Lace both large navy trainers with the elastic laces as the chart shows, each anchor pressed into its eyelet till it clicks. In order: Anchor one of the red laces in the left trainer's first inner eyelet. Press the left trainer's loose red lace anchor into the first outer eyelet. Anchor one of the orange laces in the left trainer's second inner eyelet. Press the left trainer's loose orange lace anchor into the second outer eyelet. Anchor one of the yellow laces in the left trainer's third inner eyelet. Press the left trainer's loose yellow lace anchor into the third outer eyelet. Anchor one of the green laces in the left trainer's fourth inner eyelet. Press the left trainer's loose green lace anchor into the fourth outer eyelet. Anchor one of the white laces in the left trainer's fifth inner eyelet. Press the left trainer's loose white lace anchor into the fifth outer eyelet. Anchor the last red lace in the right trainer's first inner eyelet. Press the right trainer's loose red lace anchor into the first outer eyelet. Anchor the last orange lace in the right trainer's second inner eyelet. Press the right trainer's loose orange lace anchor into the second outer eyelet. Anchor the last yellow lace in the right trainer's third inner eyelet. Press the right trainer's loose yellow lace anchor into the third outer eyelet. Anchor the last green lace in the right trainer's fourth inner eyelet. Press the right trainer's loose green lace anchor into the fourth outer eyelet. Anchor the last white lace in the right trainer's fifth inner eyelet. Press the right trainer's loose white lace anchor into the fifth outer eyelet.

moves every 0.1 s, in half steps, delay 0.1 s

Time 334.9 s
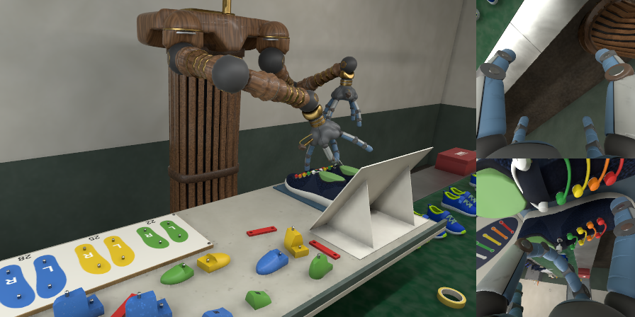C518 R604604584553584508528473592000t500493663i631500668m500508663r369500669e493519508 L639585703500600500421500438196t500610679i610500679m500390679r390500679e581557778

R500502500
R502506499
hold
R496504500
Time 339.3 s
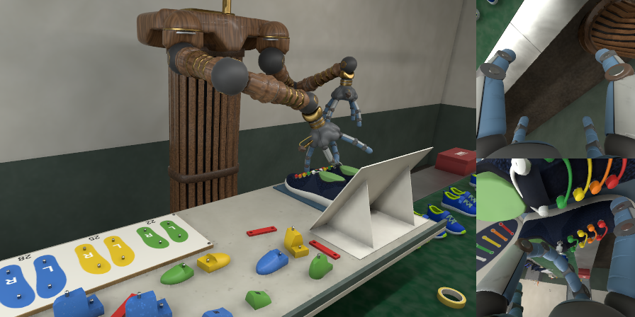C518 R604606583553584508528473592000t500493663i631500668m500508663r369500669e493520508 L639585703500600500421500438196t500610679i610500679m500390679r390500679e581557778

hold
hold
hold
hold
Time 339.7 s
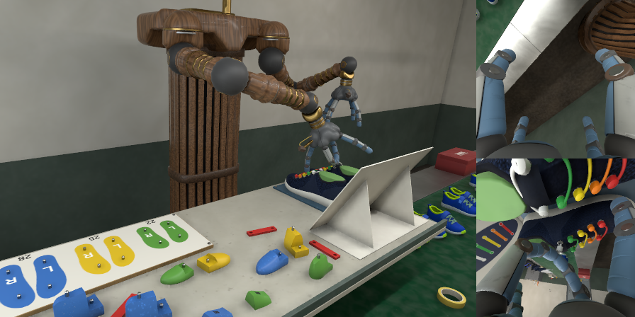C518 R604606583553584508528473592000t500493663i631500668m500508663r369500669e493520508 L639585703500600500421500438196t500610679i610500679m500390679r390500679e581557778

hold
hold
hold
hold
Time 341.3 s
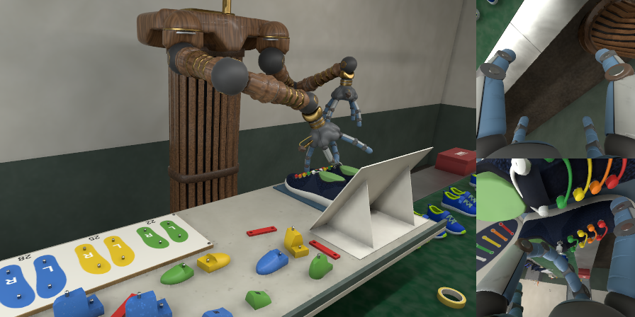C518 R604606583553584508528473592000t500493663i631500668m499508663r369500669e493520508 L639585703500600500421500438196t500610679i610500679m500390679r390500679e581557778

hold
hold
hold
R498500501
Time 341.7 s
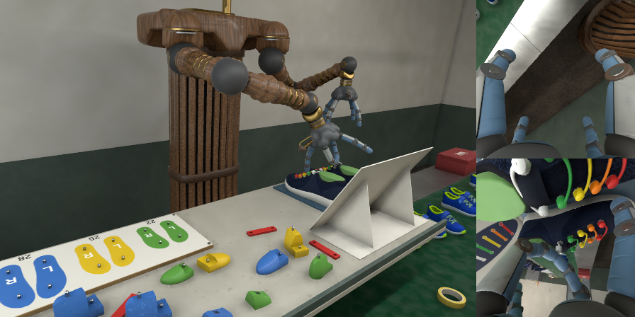C518 R604606583553584508528473592000t500493663i631500668m499508663r369500669e493520508 L639585703500600500421500438196t500610679i610500679m500390679r390500679e581557778

R499502503
hold
R497500499
R497500499
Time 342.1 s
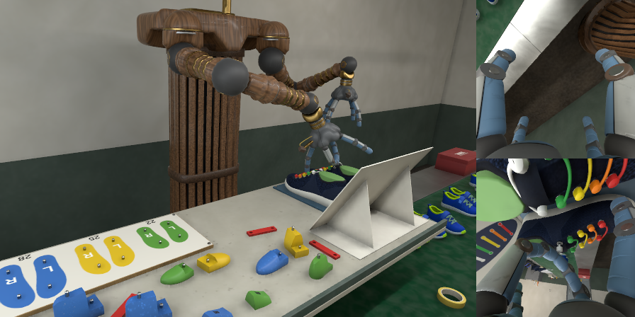C518 R604606584553584508528473592000t500493663i631500668m499508663r369500669e493521508 L639585703500600500421500438196t500610679i610500679m500390679r390500679e581557778

hold
R497502502
hold
hold
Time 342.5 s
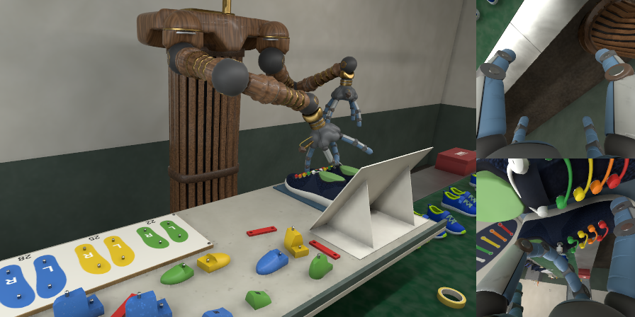C518 R604607583553584508528473592000t500493663i631500668m499508663r369500669e493521508 L639585703500600500421500438196t500610679i610500679m500390679r390500679e581557778

R497500499
hold
hold
hold
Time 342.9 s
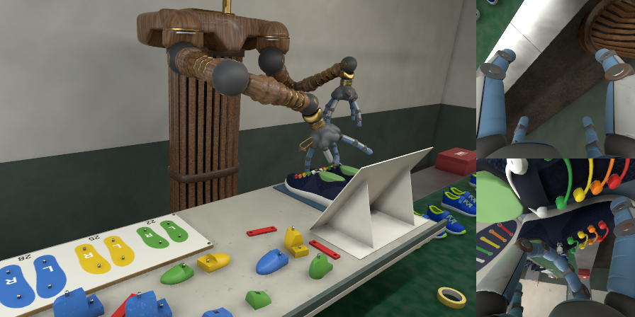C518 R605607583553584508528473592000t500493663i631500668m499508663r369500669e493521508 L639585703500600500421500438196t500610679i610500679m500390679r390500679e581557778

R495498499
R492498498
R492498498
R492500498
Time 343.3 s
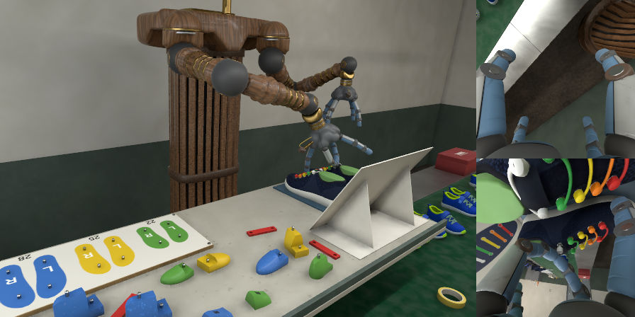C518 R604607583553584508528473592000t500493663i631500668m499508663r369500669e493521508 L639585703500600500421500438196t500610679i610500679m500390679r390500679e581557778

R493500497
R493500497
hold
hold
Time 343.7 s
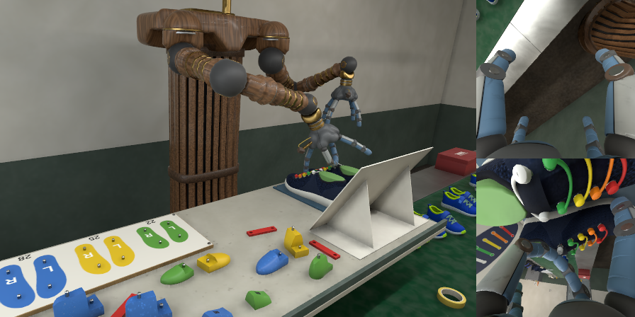C518 R603607582553584508528473592000t500493663i631500668m499508663r369500669e492521507 L639585703500600500421500438196t500610679i610500679m500390679r390500679e581557778

hold
R497500502
R498504501
R498506501
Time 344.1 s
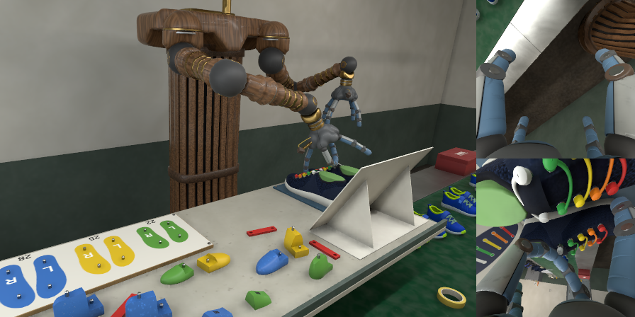C518 R603607582553584508528473592000t500493663i631500668m499508663r369500669e492522507 L639585703500600500421500438196t500610679i610500679m500390679r390500679e581557778

R498508501
R499510503
R500510504
R501510506e510504505
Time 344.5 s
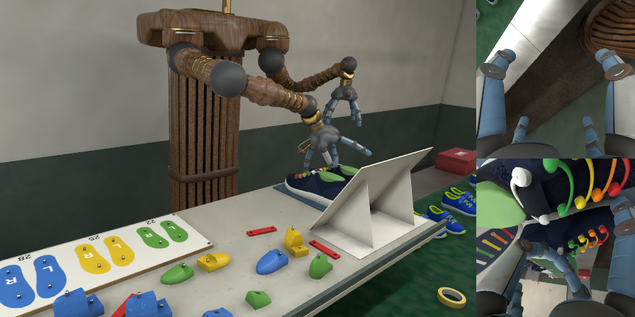C518 R603608582554584508528473592000t500492663i631500668m499508662r369500669e492522507 L639585703500600500421500438196t500610679i610500679m500390679r390500679e581557777

R500512504e510502505
R499510503
R498508504
hold
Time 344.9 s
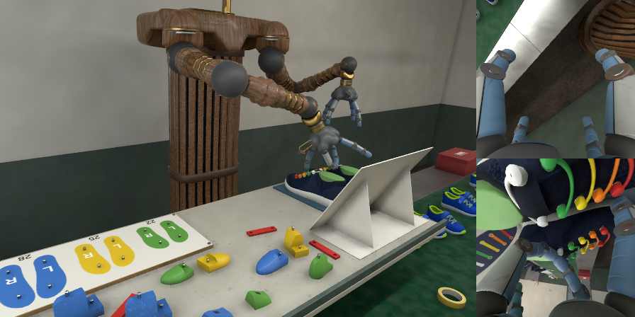C518 R604610582553584508528473592000t500492663i631500668m499508662r369500669e493523508 L639585703500600500421500438196t500610679i610500679m500390679r390500679e581557777

hold
R497500502i501500500r499500500
R497498499t500499499i505500497m501501499r495500497
R495494499t500495499i509500494m501506500r490500492
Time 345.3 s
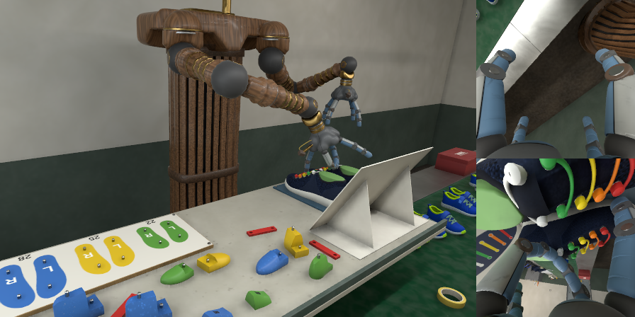C518 R604610583554584508528473592000t500492663i631500668m499508662r368500669e493522508 L639585703500600500421500438196t500610679i610500679m500390679r390500679e581557777

R493490500t500492500i512500491m501508501r488500490
R487478498500502500500i510500492m501508502r490500492
R483466499503506501500m501505501r494500495
R487450501509518504500
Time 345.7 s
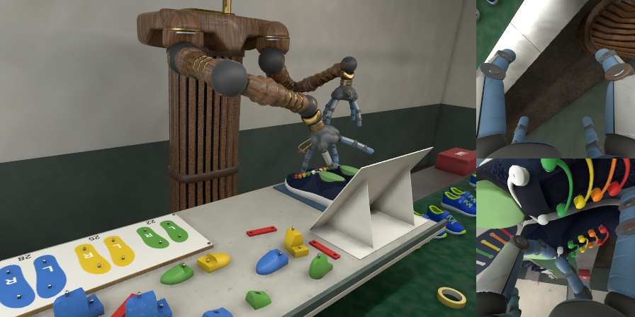C518 R603609582553584508528473592008t500486662i642500661m499513662r358500661e492521507 L639585703500600500421500438196t500610679i610500679m500390679r390500679e581557778

R494444506518534510500
R506460513521550520500e543488521
R516480516521562527500e567494534
R522496517521568532500m500499500e578502544
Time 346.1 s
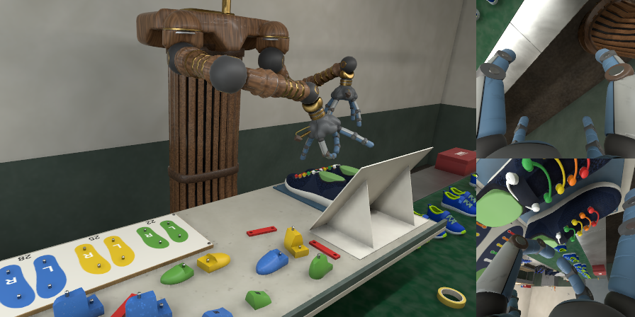C518 R602598583548587505552466579013t500484663i646500658m500517663r354500657e494518508 L639585703500600500421500438196t500610679i610500679m500390679r390500679e581557778

R521504515522568536500
R520508514519568535500
R517508513516568535500e572512554
R517508513510568532500e573506559
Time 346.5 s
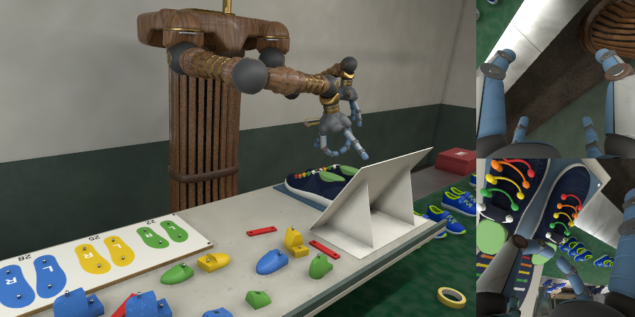C518 R607599586526597501590476535013t500484663i646500658m500516663r354500657e509520517 L639585703500600500421500438196t500610679i610500679m500390679r390500679e581557777

R517508513501570529500e573498563
R518508515496572528500e576498571
R520506514491572528500e570500574
R520508514491572528500e569506580
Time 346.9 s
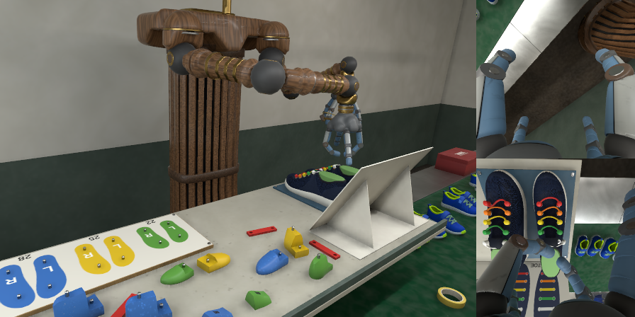C518 R610601589502600497598498482013t500484663i646500658m500516663r354500657e524521530 L639585703500600500421500438196t500610679i610500679m500390679r390500679e581557777

R517510513491570528500e562508579
R516514511493558523500
R512518509493542516500
R507518508496522509500
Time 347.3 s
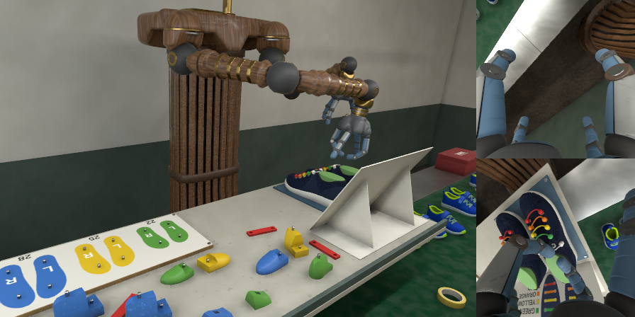C518 R614603591481598497578513439013t500484663i646500658m500516663r354500657e536523546 L639585703500600500421500438196t500610679i610500679m500390679r390500679e581557777

R503514505499508503500
R499508503
hold
hold
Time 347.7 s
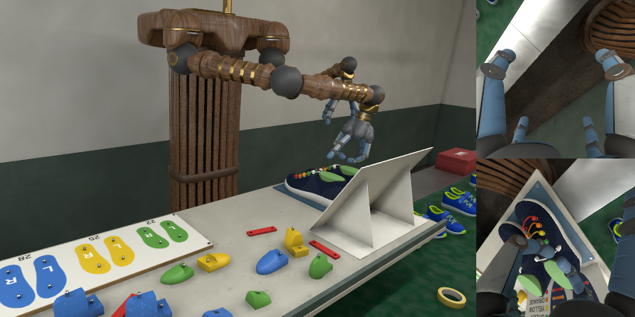C518 R616607592474597498567517427013t500484663i646500658m500516663r354500657e539525551 L639585703500600500421500438196t500610679i610500679m500390679r390500679e581557778

hold
R497500499496502500500
R497504499492504502500
R498506501490504503500
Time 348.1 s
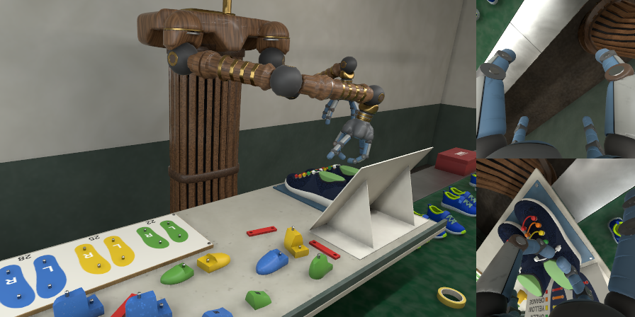C518 R616607592474597497566516427013t500484663i646500658m500516663r354500657e540525551 L639585703500600500421500438196t500610679i610500679m500390679r390500679e581557778

R498508501486506504500
R500510500484508505500
R500510500486506504500
R498508501486506504500
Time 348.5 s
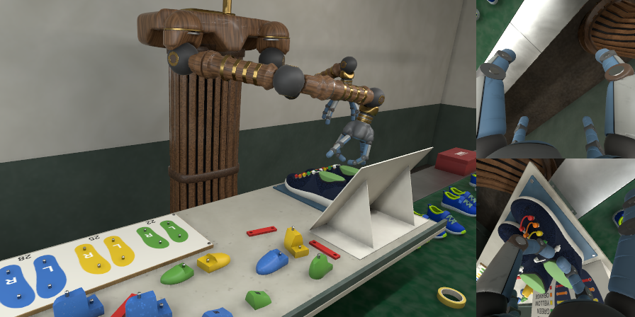C518 R616609592470595490562511423013t500484663i646500658m500516663r354500657e543525557 L639585703500600500421500438196t500610679i610500679m500390679r390500679e581557778

R497508499486506504500
R497508499488506503500
R497510499489504502500
R496510498492502502500
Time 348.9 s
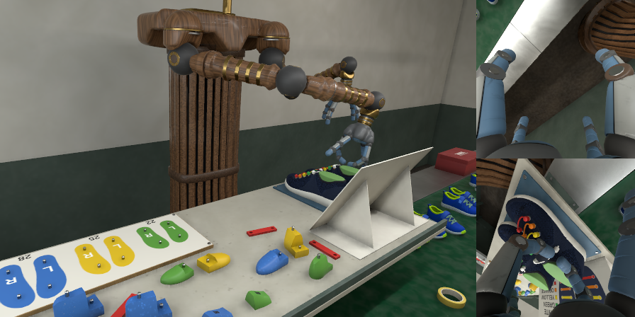C518 R616612592467593482558505419013t500484663i646500658m500516663r354500657e546526563 L639585703500600500421500438196t500610679i610500679m500390679r390500679e581557777

R493508497497502502500
R493508500
R492508498
R493508500
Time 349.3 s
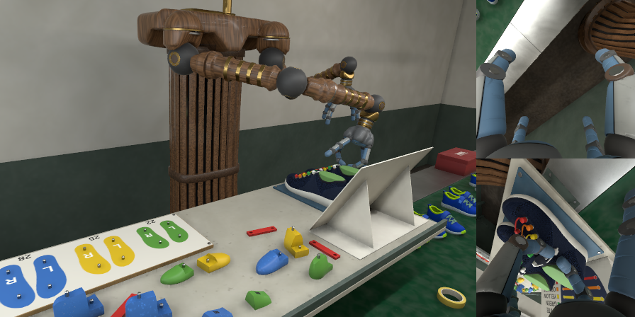C518 R616614591465591480557504418013t500484663i646500658m500516663r354500657e546528565 L639585703500600500421500438196t500610679i610500679m500390679r390500679e581557777

R495506499
Re503496510
hold
hold
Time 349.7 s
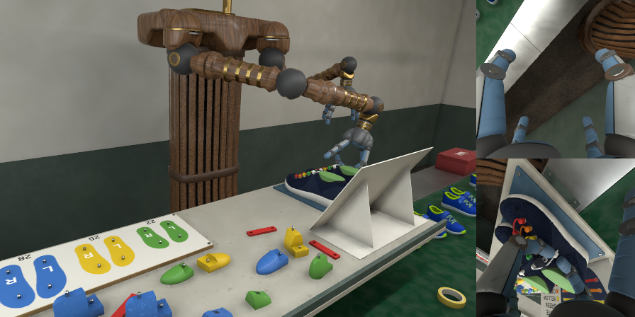C518 R615616591465591479557504418012t500484663i646500658m500516663r354500657e546528564 L639585703500600500421500438196t500610679i610500679m500390679r390500679e581557777

hold
Rt500505500m500495500
hold
Rt500505500m500495500
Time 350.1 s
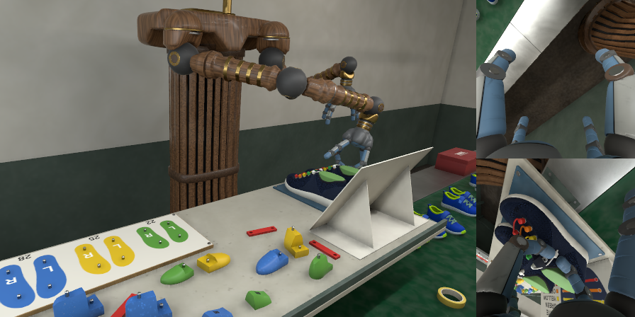C518 R615616591465591480557503418008t500487663i646500658m500514663r354500657e546527564 L639585703500600500421500438196t500610679i610500679m500390679r390500679e581557777

Rm500498500
Rt500502498i499500501m500497497r501500501
Rt500503496i494500505m500493494r506500505
Rt500505495i492500506m500491492r508500506
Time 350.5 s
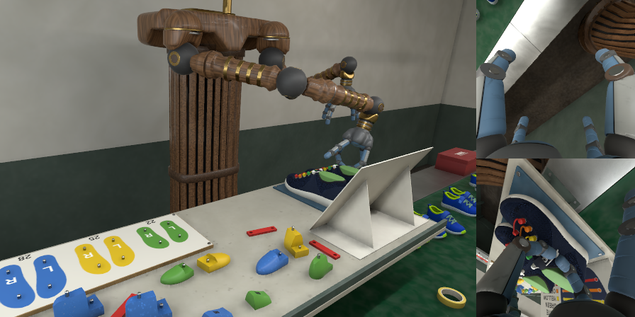C518 R615616591465591479557503418005t500488663i645500658m500513664r355500658e546527564 L639585703500600500421500438196t500610679i610500679m500390679r390500679e581557777

Ri492500506m500491494r508500506
Ri492500506r508500506
Ri492500505r508500505
Ri492500505r508500505
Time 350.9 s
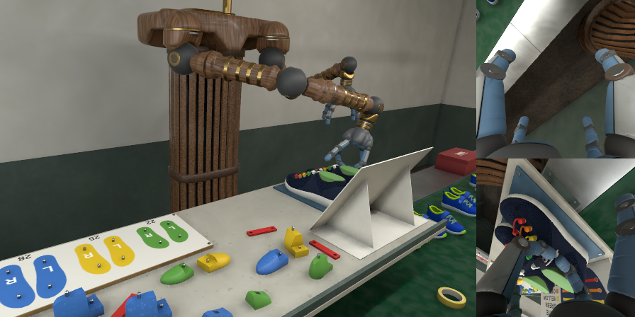C518 R615616591465591480557503418005t500488663i636500665m500512663r363500665e546527564 L639585703500600500421500438196t500610679i610500679m500390679r390500679e581557777

Ri492500505r508500505
Ri492500505m499491493r507500504
Ri492500504r507500504
Ri492500504r507500504
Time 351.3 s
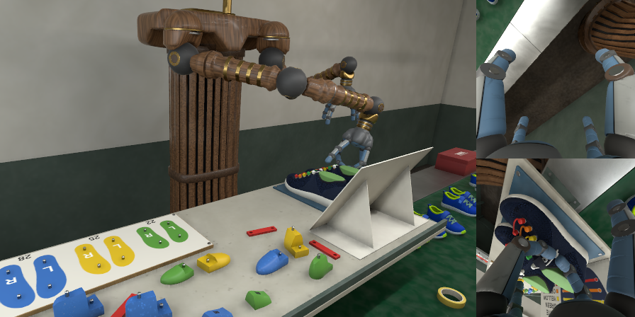C518 R615616591465591480557503418005t500488663i625500672m500512663r374500671e546527564 L639585703500600500421500438196t500610679i610500679m500390679r390500679e581557777

Rt500505496i493500504
R497494502m500492494r505500503
R498486504497496502500i496500502r506500503
R499478505490492506500
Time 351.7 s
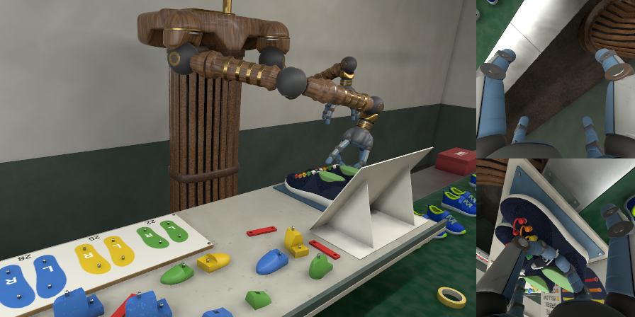C518 R615615591465591479557503418005t500488663i617500676m500512663r381500675e546527564 L639585703500600500421500438196t500610679i610500679m500390679r390500679e581557777

R497474507485488509500
R494472506479482512500
R489476502477480516500t500505497e521486567
R485484502478480518500e521484569
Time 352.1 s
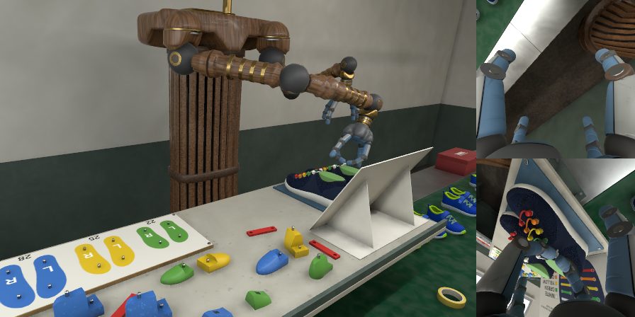C518 R615610591461585464566499425005t500488663i615500677m500512663r385500677e550525572 L639585703500600500421500438196t500610679i610500679m500390679r390500679e581557777

R482490501478482518500e518490569
R480494502480482517500e518500564
R483496503484486512500e511500549
R488500503490492506500e507500535
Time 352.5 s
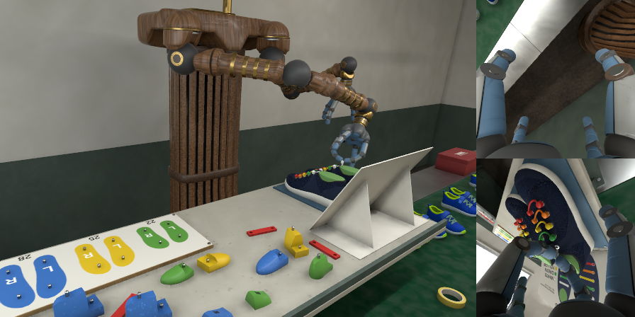C518 R612608591457573447576498435005t500488663i615500677m500512663r385500677e553522584 L639585703500600500421500438196t500610679i610500679m500390679r390500679e581557777

R488500500495496503500e506504522
Re504506514
R496498500
hold
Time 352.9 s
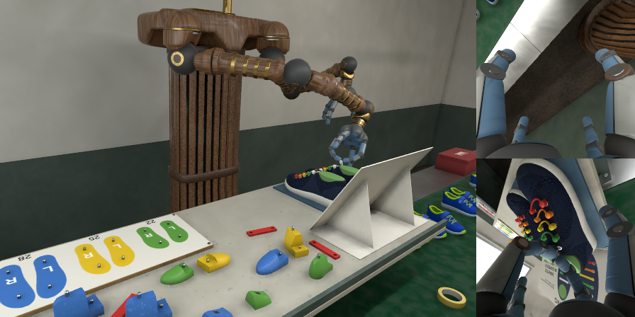C518 R611608591457570443578497437005t500488663i615500677m500512663r385500677e554521587 L639585703500600500421500438196t500610679i610500679m500390679r390500679e581557777

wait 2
R496502500
R496506498t500504496m499494495
R496506498t500504497i501500500r499500500
R496504500i503500499m499494496r497500499
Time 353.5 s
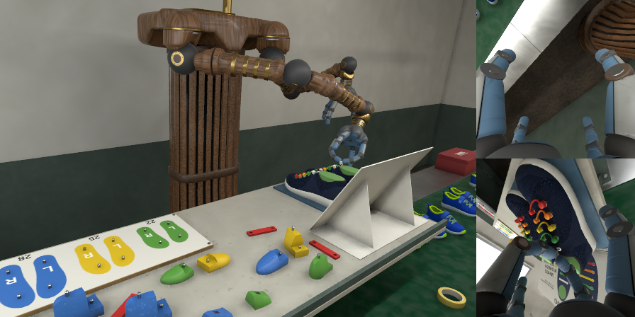C518 R611609591457570443578497437005t500488663i615500677m500512663r385500677e554521587 L639585703500600500421500438196t500610679i610500679m500390679r390500679e581557777

R496502500t500503497i504500498m500495496r496500498
Ri504500498r496500498
R498502501i505500498m501495497r495500498
Rt500503498i504500498r496500498
